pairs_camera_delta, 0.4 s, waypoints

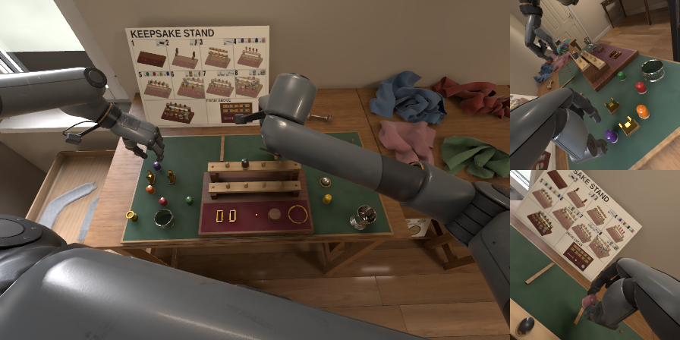R 32 -104 622, 0 53 85, -11 -84 52, 6, tips 17 30 123, 25 61 125, 6 44 66, -13 42 58. L -298 -42 691, 0 53 85, -100 -5 3, 16, tips 17 -24 123, 25 -68 124, 6 -43 75, -13 -40 66. Base. Head 14 58. Camera 635, 0 -53 -85

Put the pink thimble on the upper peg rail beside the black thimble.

R: position x=-80 y=+46 z=-30 rotation rx=-0.1 ry=-0.2 rz=-0.5 grip=-6 thumb thumb_x=+1 thumb_y=+6 thumb_z=-2 index index_x=-1 index_y=-6 index_z=-2 middle middle_x=+0 middle_y=+0 middle_z=+0 ring ring_x=+0 ring_y=-1 ring_z=+1 | L: position x=+0 y=+0 z=+0 grip=+1 thumb thumb_x=+0 thumb_y=+0 thumb_z=+0 index index_x=+0 index_y=+0 index_z=+0 middle middle_x=+0 middle_y=+0 middle_z=-1 ring ring_x=+0 ring_y=+0 ring_z=+0 | base forward=+0 left=+0 turn_left=+0.0
